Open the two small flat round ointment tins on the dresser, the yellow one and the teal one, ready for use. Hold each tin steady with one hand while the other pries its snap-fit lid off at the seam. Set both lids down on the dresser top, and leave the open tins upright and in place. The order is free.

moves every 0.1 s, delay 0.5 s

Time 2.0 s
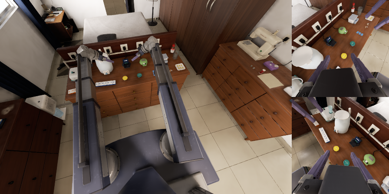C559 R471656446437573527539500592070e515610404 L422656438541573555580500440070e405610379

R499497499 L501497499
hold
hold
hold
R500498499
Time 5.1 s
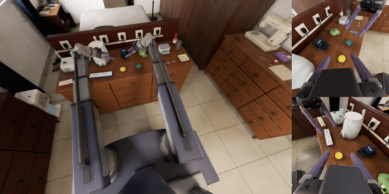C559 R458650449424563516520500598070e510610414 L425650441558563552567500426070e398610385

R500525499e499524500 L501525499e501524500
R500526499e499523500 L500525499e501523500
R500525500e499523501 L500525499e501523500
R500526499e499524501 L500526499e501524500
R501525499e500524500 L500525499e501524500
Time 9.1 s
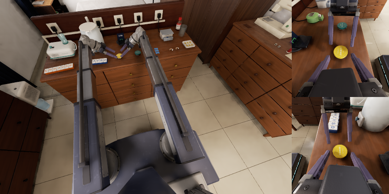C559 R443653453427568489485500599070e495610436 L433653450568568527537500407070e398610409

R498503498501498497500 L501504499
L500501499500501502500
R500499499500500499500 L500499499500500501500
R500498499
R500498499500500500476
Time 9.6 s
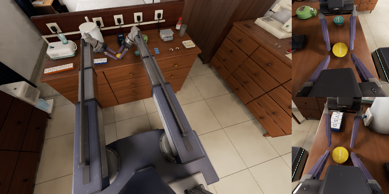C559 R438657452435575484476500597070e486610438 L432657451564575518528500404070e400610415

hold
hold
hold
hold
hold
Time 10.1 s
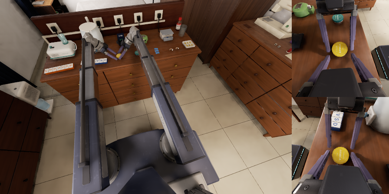C559 R438658452437576484475500597070e484610438 L433658451562577517527500404070e401610416

hold
hold
R500498499 L501499500
R501493499499500504500 L508499501
R501487500498500508500 L514499503
R501487500498500507500 L514498503
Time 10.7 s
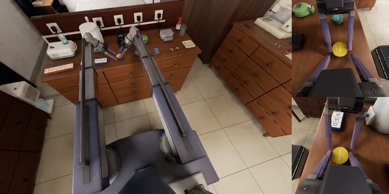C559 R438658452437576483475500597056e484610438 L433658451562577517527500404070e401610416

R500492499499500504500 L509498502
R500496498500500502500
R500497499
hold
L500499499500500500481
hold
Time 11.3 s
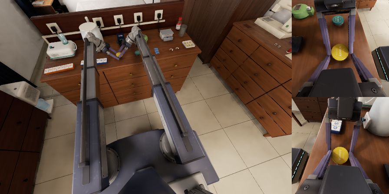C559 R438655452431570482475500597056e487610439 L437658452562577517527500404070e405610417

hold
hold
hold
hold
hold
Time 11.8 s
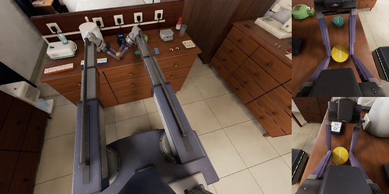C559 R438654452431570482475500597056e488610439 L437658452562577517527500404069e406610417

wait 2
R501497499500500501500 L501498499500500500490
R501495499499500502500
R500493499499500503500
R500492499499500504500
R502492499499500504500
R503492500499500504500
R503494500
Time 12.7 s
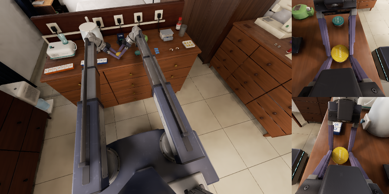C559 R438654452430569482475500597056e488610439 L438658452562576517527500404054e406610417

R502496500500500502500
hold
R500498499
hold
hold
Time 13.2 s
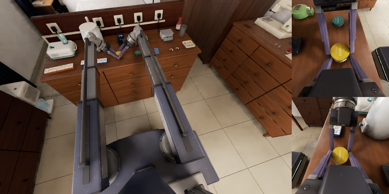C559 R438651452426564481475500597056e491610440 L438658452562577517527500404053e406610417

R514500503500503499500
R529502507500505498500
R538505509501506496500 L500499499
R535510509502506493500 L500501499500500502500
R525514506502505490500 L500502499
R514516503502503489500 L500502499500500502500
R506515501502501489500 L500502499499500502500
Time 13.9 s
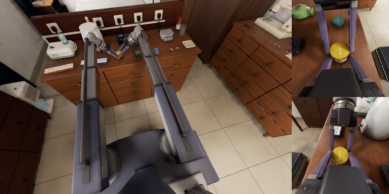C559 R440651453426564482476500597056e493610440 L438658452562577517527500404053e406610417

R503512500502500490500 L500502499499500503500
R501508499501500493500 L500501499
R500504499501500496514 L500500499500500502516
hold
hold
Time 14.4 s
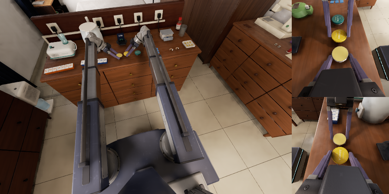C559 R455656457433573490485500599056e502610438 L437659452560578517527500404053e406610417

L500499500
hold
hold
hold
hold
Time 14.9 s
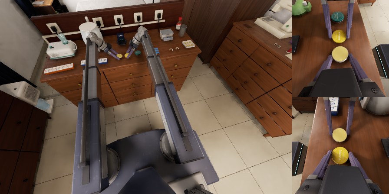C559 R455661457441580491485500599056e498610438 L438661452557580516527500404053e408610418

R500489499499500507500 L501488499502500493500
R501479499498500514500 L502478499504500486500
R507477501498500514500 L507477500504499486500
R512482502499500510500 L516483503503499490500
R522490505499500505500 L528490506502498495500
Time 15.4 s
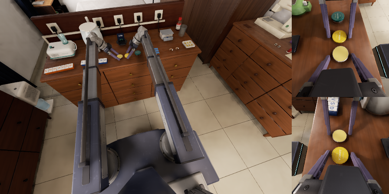C559 R455661457441580491485500599070e498610438 L437661452557580516527500404069e408610418

R529495506 L537495509501497498500
R533498508 L542498509500496500500
R532498507 L541499509500496500500
R533498508 L541498509500497500500
R532498507 L541498510500497500500
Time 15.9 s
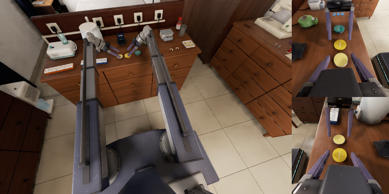C559 R459653458428568489485500599070e507610439 L442653453570568520528500404069e404610416

R527499506 L534498508500497500500
R521499504 L527498505
R513498502 L516498503501498500500
R506498501 L508498501
R502498500 L503498500
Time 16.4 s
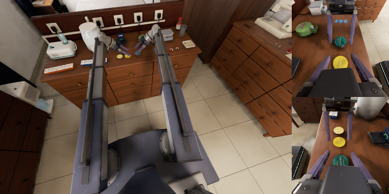C559 R475653462427568489485500599070e521610443 L463653458569568524533500406069e422610418

hold
hold
R500498499
L500498499
hold
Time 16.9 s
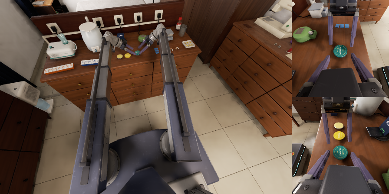C559 R483653464427568489485500599070e529610446 L473653461568568527537500407069e433610419

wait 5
R494502498501497497500 L501503500499504503500
R489507497501493495500 L502508501498507506500
R488509497502492493500 L503510502497507507500
R491509498502494493500 L502509501497506507500
R496506498501497495500 L501506500498503505500
R498503498501499496500 L500504499499502504500
hold
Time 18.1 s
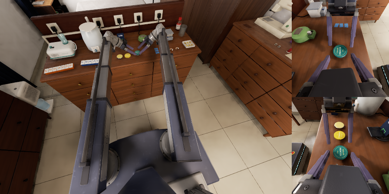C559 R482654464429569487482500598070e528610446 L473654461568570524534500406069e433610420

hold
hold
R500498499500500500475
hold
hold
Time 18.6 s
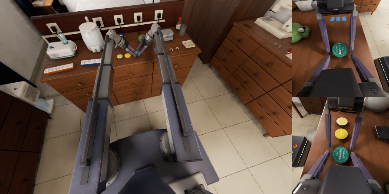C559 R479658463437576484475500597070e521610448 L474658462562576517527500404069e437610426

hold
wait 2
R500495499499500502500 L504498500
R500489499498500506500 L511498502
R500487500498500507500 L515498503
R500490500499500505500 L511498503
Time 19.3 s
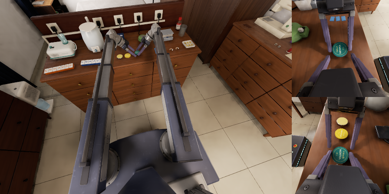C559 R479658463437576484475500597056e520610448 L474658462562576517527500404069e437610426

R500493499500500503500 L505498501
hold
hold
hold
L500498499500500500481
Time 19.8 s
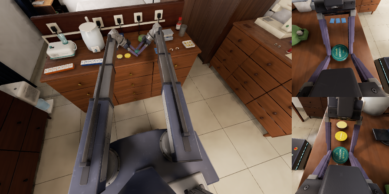C559 R479655463432571482475500597056e523610449 L478658463562576517527500404069e440610427

hold
hold
hold
hold
hold
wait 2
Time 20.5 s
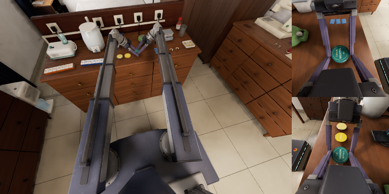C559 R479654463430570482475500597056e524610449 L479658463562576517527500404069e441610427

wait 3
R500497499500500501500 L500498499501500500490
R500495499499500502500
R500493499499500503500
R500492499499500504500
R502491499499500504500
R503491500499500504500
hold
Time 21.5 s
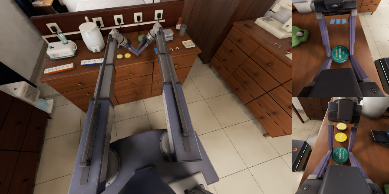C559 R479654463430569482475499597056e524610449 L479658463562576517527500404054e441610427

R500496499
hold
hold
R500498499500500500500
hold
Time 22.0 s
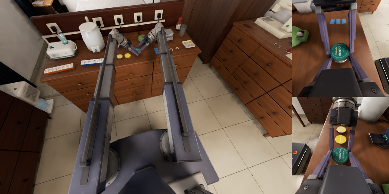C559 R480651463426564481475500597056e527610450 L479658463562576517527500404054e442610427

R502498500
R514499503500502499500
R528501507501505498500
R536505509501507496500 L500500499499500501500
R534509508502506493500 L500501499499500502500
R524514506502504490500 L500501499500500502500
R515516503502503488500 L499501499500500502500
R505514501502501489500 L500502499499500503500
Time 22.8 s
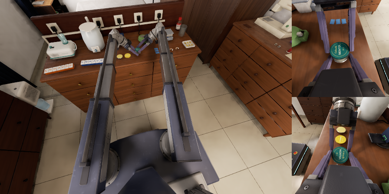C559 R482651464425564481476500597056e529610450 L479658463562576517527500404054e442610427

R502511500502500491500 L500502499499500503500
R501508500501500493500 L500501499
R500504499501501495515 L499500499500500501516
R499501499500500498514 L500499499500500501500
R500499498500500499500
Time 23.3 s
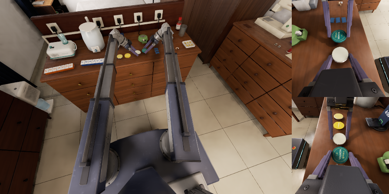C559 R496656468433573490485500599056e537610449 L479659463560578517527500404054e442610427

hold
hold
hold
hold
hold
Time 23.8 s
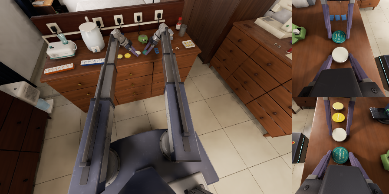C559 R497661468441580491485500599062e534610448 L479661463558580516526500404054e444610428

hold
R499488497499499507500 L500488500502500493500
R500478496498499514500 L500478498504500486500
R506473492498501517500 L497473490505499484500
R512474484498502515500 L497474480504498485500
R521476473499504513500 L494476466504496487500
R528480464499505511500 L493480455503495490500
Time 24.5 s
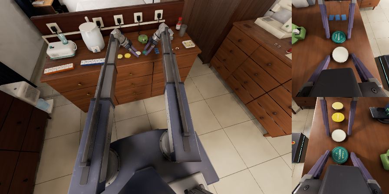C559 R497661469441580491486500599069e534610449 L479661463558580516527500404070e444610428

R531487460500506506500 L491487449502494494500
R530494461500506502500 L492493451501494498500
R525498468500505500500 L493498460500495500500
R519498477500503500500 L495499471500497500500
R510499488 L497499484
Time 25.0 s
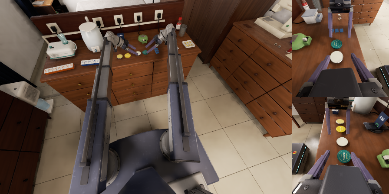C559 R501650462423563491488500599070e547610443 L478650456574563523529500404070e434610417

L499499494
hold
R499499499 L500500500500500500500
hold
L500499499
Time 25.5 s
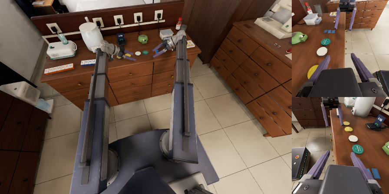C559 R515647446419559498497499600070e561610422 L474647435575559531538500408070e431610391

hold
R500499500
hold
hold
hold
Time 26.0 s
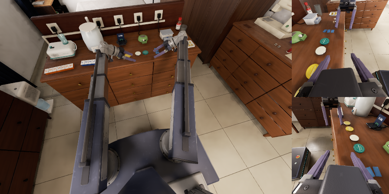C559 R516647444419559498497499600070e562610421 L474647433575559531538500408070e431610389

hold
hold
hold
hold
hold
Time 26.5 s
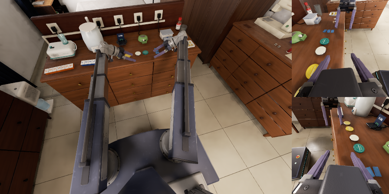C559 R516647445419559498497500600070e562610421 L474647433575559531538500408070e431610389

hold
hold
hold
hold
hold
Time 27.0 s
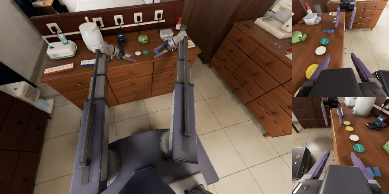C559 R516647445419559498497500600070e562610421 L474647433575559531538500408070e431610389

done
